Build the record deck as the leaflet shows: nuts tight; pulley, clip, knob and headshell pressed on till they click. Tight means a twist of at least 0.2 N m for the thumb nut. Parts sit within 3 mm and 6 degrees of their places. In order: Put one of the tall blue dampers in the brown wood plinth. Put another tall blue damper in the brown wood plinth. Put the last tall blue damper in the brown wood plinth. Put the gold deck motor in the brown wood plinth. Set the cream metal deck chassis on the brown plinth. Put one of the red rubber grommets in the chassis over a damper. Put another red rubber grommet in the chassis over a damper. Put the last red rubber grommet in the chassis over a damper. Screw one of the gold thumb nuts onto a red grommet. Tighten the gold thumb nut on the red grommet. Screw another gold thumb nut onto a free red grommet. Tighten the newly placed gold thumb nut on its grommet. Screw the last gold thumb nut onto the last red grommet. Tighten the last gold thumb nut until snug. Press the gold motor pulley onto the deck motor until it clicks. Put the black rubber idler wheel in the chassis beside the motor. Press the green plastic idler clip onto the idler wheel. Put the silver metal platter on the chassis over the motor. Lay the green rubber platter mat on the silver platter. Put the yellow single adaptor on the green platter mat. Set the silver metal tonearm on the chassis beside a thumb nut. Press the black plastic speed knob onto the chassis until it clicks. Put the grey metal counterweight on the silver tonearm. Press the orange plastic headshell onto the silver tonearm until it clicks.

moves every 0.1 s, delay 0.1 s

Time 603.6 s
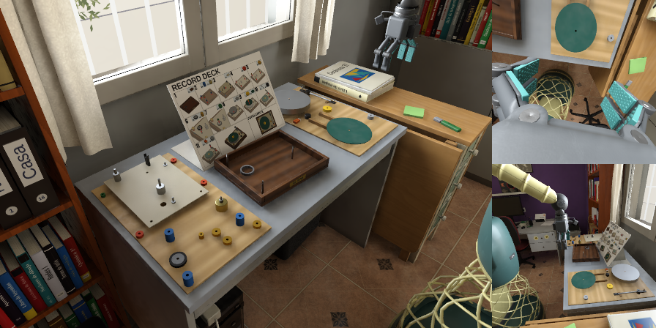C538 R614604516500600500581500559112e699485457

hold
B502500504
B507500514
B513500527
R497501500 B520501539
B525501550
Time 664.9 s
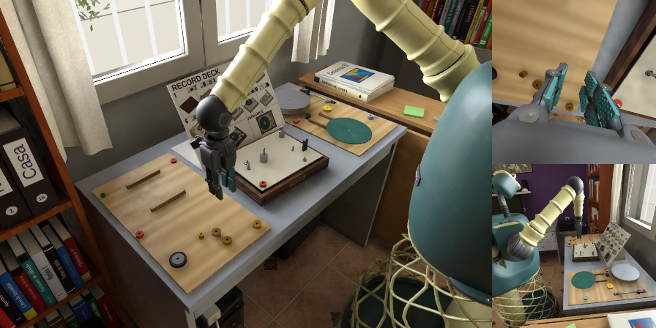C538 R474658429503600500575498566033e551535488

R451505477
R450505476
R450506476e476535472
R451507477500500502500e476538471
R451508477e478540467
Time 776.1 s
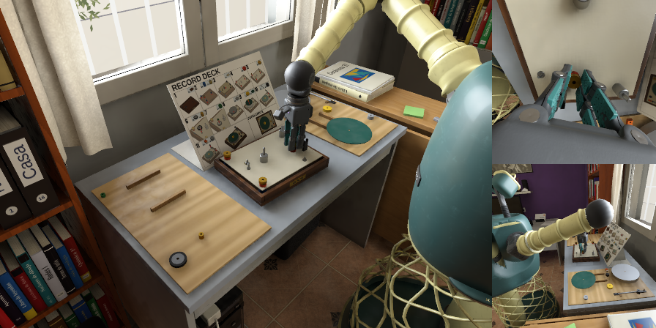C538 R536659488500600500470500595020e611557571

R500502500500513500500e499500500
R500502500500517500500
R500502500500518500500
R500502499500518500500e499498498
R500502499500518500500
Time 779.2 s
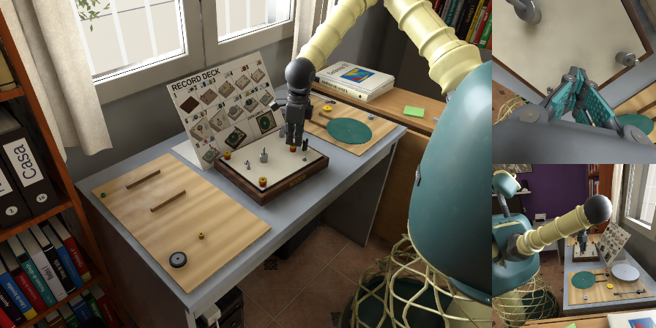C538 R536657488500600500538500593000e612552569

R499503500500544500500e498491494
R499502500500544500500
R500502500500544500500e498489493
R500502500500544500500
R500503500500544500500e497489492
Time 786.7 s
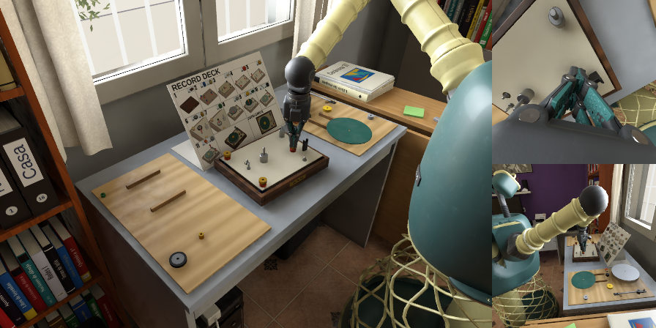C538 R536656488500600500599500488000e612546565

R500500499500450500500e500513507
R500499499500450500500e501514508
R500500500500450500500
R500500500500450500500e501512506
R500500499500450500500
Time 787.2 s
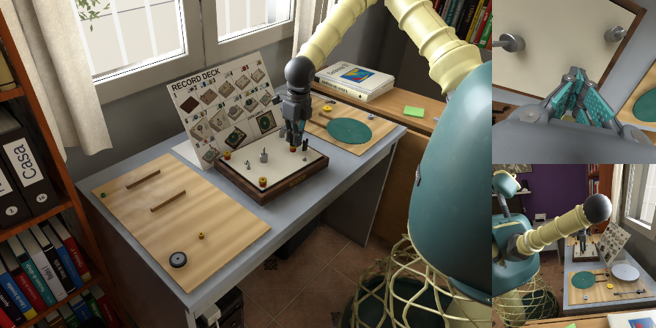C538 R536656488500600500559500581000e612554570

R500500500500450500500e500512506
R500500500500450500500
R500500500500450500500e500511505
R500500500500450500500
R500500500500450500500e501510505
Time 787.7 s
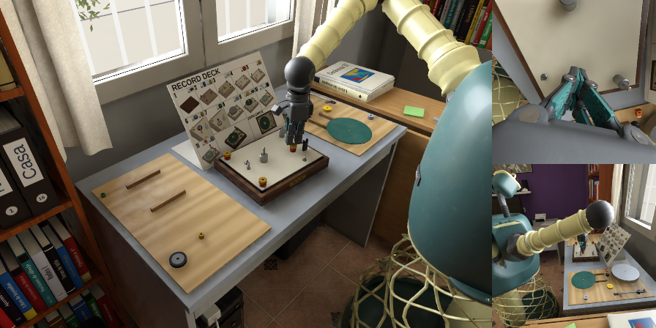C538 R536656488500600500476500597000e612559572

R500500500500450500500
R500500500500450500500e501511505
R500500499500450500500
R500500499500450500500e500508503
R500499499500450500500
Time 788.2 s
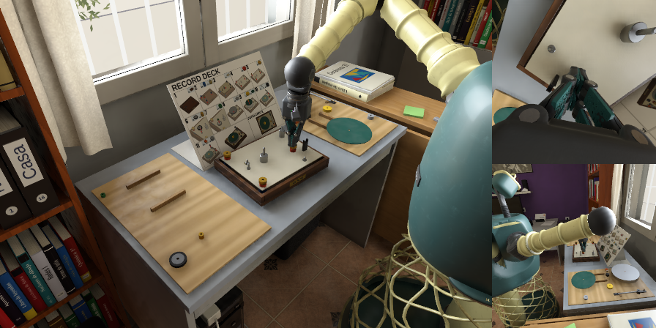C538 R536656488500600500406500535000e612564574

R500500500500450500500e500508503
R500500500500450500500
R500500500500450500500e500509503
R500500499500450500500
R500500499500450500500e500508503
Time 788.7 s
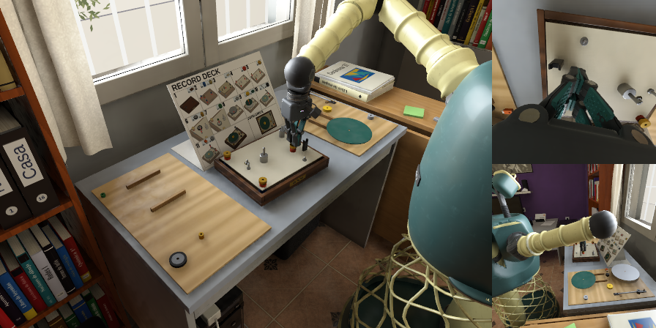C538 R536656488500600500418500443000e612568576

R500500500500451500500
R500503500500467500500
R500507499
R500506499500515500500e499503501
R500503499500538500500
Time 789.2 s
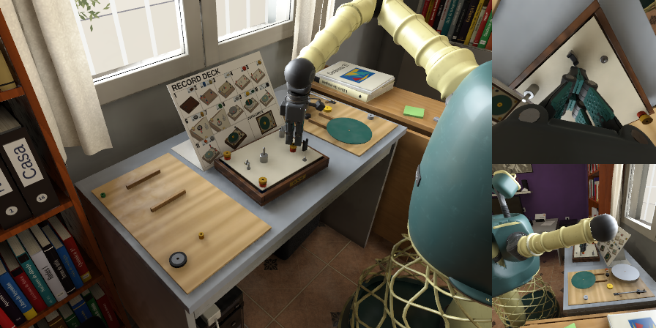C538 R536657488500600500468501405000e612571576

R500503499500549500500e500497500
R500503499500551500500
R500503499500551500500e499494498
R500503500500551500500
R500503500500551500500e500494498
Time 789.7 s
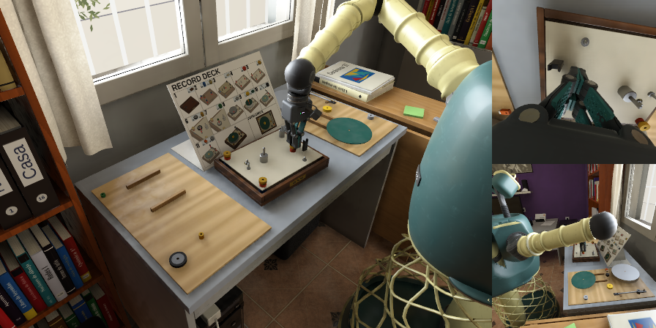C538 R536657488500600500406500467000e612567575

R499503500500552500500
R499503500500552500500e498495497
R499503500500551500500
R500503500500551500500e499494497
R500503500500551500500
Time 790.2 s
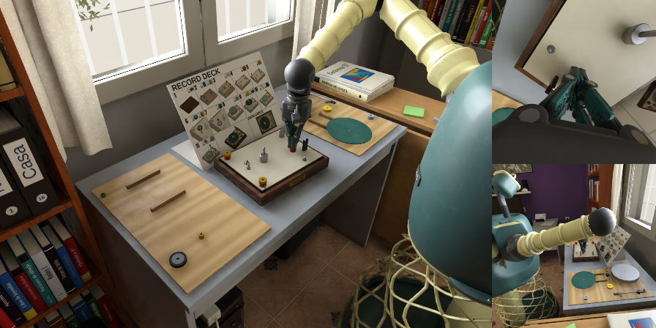C538 R536657488500600500414500551000e612564574

R500503500500551500500e499493497
R500503500500551500500
R500503500500551500500e499493496
R500503500500551500500
R500503500500551500500e498492496
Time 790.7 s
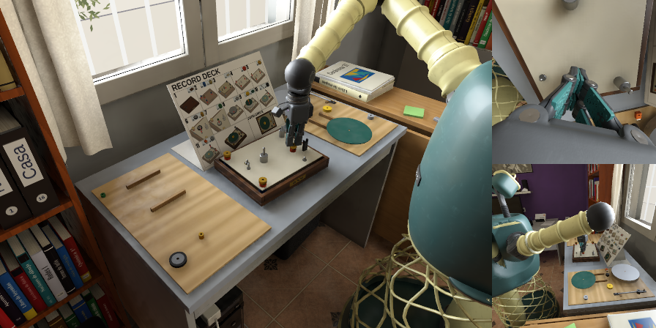C538 R536657488500600500493500600000e612560572

R500503500500551500500
R500503500500552500500e498491495
R500502500500552500500
R500502500500551500500e499491495
R500502500500551500500
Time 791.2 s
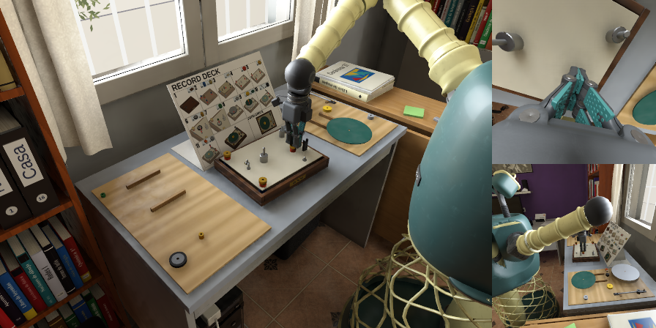C538 R536657488500600500578500562000e612554570

R500502500500551500500e498489493
R500502500500551500500e498490493
R500502500500551500500e498489493
R500500500500538500500
R500496500500517500500
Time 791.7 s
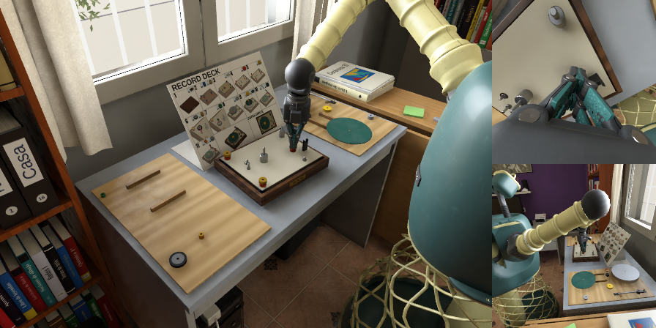C538 R536658488500600500596500472000e611548566

R500494499
R500496499500501500500
hold
hold
R500500500500479500500e500508504
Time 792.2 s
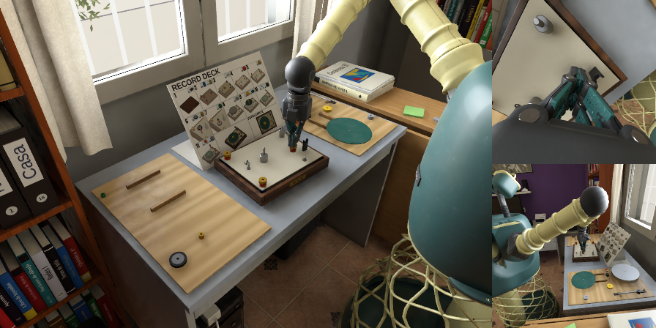C538 R536656488500600500590500457000e612545565

R500499500500457500500e501514508
R500500500500450500500
R500500500500450500500e500513507
R500500499500450500500
R499501500500450500500e500513506
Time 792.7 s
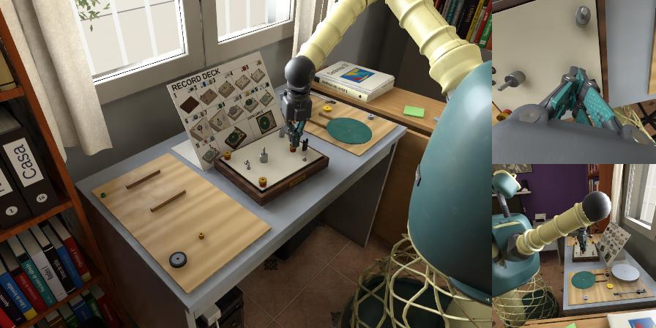C538 R536656488500600500596500527000e612551568

R500501500500450500500
R500500499500450500500e500512506
R500499499500450500500
R500500499500450500500e500511505
R500500499500450500500
